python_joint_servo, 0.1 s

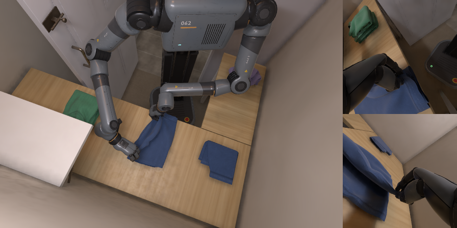R joints -7 46 -12 93 96 -38 -81, 503 -319 883, 37 13 -92, 52 79 32, 0, tips 17 43 122, 24 58 125, 6 55 124, -13 51 121. L joints 37 5 -89 89 36 -68 -13, 286 -155 859, 17 36 -92, 27 88 40, 0, tips 17 -42 121, 24 -57 124, 6 -56 123, -13 -52 121. Torso joints 834. Base. Camera 634 -217 1887, -32 11 -94, 11 99 8
right.servo_j([-0.115, 0.804, -0.210, 1.626, 1.668, -0.657, -1.416])
right.gripper.move(0.000)
right.move_thumb(0.017, 0.043, 0.122)
right.move_index(0.024, 0.058, 0.125)
right.move_middle(0.006, 0.055, 0.124)
right.move_ring(-0.013, 0.051, 0.121)
left.servo_j([0.653, 0.095, -1.553, 1.555, 0.626, -1.189, -0.225])
left.gripper.move(0.000)
left.move_thumb(0.017, -0.042, 0.121)
left.move_index(0.024, -0.057, 0.124)
left.move_middle(0.006, -0.056, 0.123)
left.move_ring(-0.013, -0.052, 0.121)
torso.move(0.834)
base.move(0.000, 0.000, 0.000)

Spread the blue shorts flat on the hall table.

right.servo_j([-0.125, 0.796, -0.193, 1.608, 1.686, -0.661, -1.461])
right.move_thumb(0.018, 0.048, 0.120)
right.move_index(0.023, 0.052, 0.123)
right.move_middle(0.006, 0.053, 0.123)
left.servo_j([0.651, 0.081, -1.558, 1.537, 0.624, -1.183, -0.223])
left.move_thumb(0.019, -0.056, 0.116)
left.move_index(0.023, -0.047, 0.120)
left.move_middle(0.006, -0.052, 0.122)
left.move_ring(-0.013, -0.053, 0.121)
